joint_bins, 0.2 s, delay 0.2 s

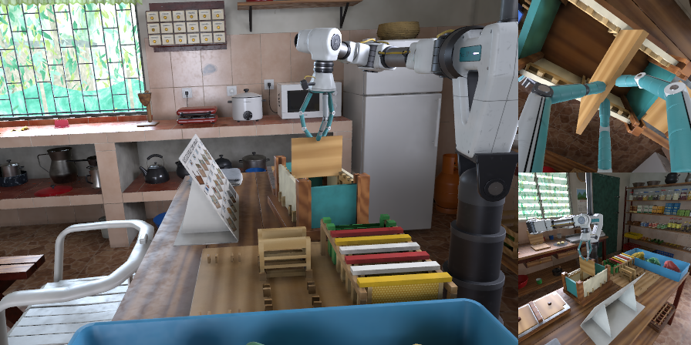R joints 93 70 -83 122 -90 98 -56, 395 -273 275, 8 -6 -100, 30 -95 8, 19, tips 0 -4 198, 18 12 200, -18 11 199. Torso joints 420. Base. Camera 423 960 496, 13 -96 -26, -99 -12 -4

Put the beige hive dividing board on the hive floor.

127 128 128 127 127 127 127 23 128 128 128 128 128 128 128 128 128 128 128 128 128
